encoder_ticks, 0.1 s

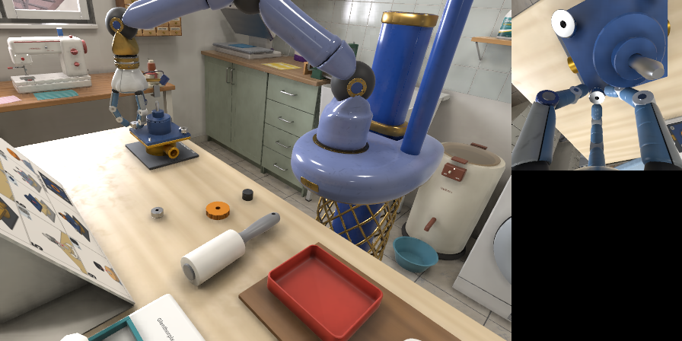R joints 45 49 5 63 -4 68 -78, 497 -398 90, 0 0 -100, 79 61 0, 30, tips 0 -23 147, 19 11 146, -20 12 146. Torso joints 558. Base. Camera 801 448 410, -60 -64 -48, -75 65 6
2561,2608,2108,2766,1998,2821,1163,30,0,-23,147,19,11,146,-20,12,146,558,0,0,2048

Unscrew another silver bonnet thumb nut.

2557,2608,2100,2766,2004,2821,1196,31,0,-24,146,20,11,146,-21,12,146,558,0,0,2048
